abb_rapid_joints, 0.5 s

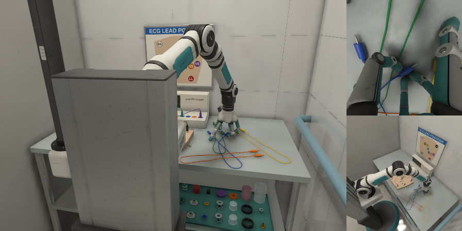R joints 23 58 78 0 43 93, 639 -244 2, 0 0 -100, -44 -90 0, 25, tips 0 -20 133, 109 -35 133, 12 17 133, -12 17 132, -110 -36 132. Torso joints 753. Base. Camera -580 -251 570, 91 23 -35, 23 -97 -3
MoveAbsJ [23.0,58.4,78.3,0.2,43.3,92.9], vmax, fine, tool0;
g_MoveTo 25.1;
Set_thumb [0.0,-20.2,132.7];
Set_index [109.2,-35.3,132.5];
Set_middle [12.5,16.6,132.6];
Set_ring [-12.3,16.7,132.4];
Set_little [-109.9,-35.8,131.9];
Set_torso [753.1];
Set_base [0.0,0.0,0.0];

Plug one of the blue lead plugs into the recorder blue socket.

MoveAbsJ [23.0,59.7,76.8,0.0,43.3,88.9], vmax, fine, tool0;
g_MoveTo 25.0;
Set_thumb [0.0,-20.1,132.8];
Set_index [113.0,-36.4,128.7];
Set_middle [13.0,16.8,132.3];
Set_ring [-12.4,17.5,132.3];
Set_little [-112.9,-36.7,128.9];
